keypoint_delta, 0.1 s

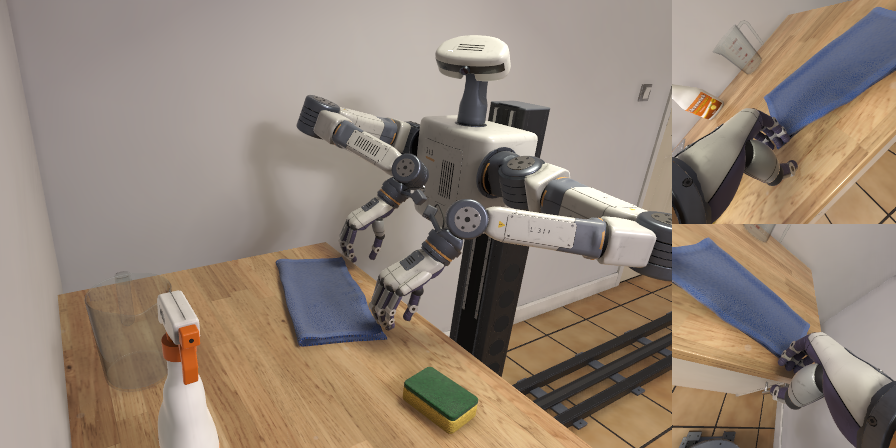R 84 490 1022, 0 100 0, -97 -1 -24, 31, tips 15 24 125, 21 70 125, 4 70 125, -13 71 122, -28 73 109. L 132 491 769, -1 100 0, 97 1 25, 31, tips 15 -24 124, 21 -70 125, 4 -70 125, -13 -71 121, -27 -73 109. Camera 521, 2 38 93, 100 -4 0

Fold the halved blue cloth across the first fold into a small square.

R515480503487504499478496497t500499500i500500500m500500500r500500500l500501500 L515480503488504497480496495t500500500i500499500m500500500r500500500l500499500
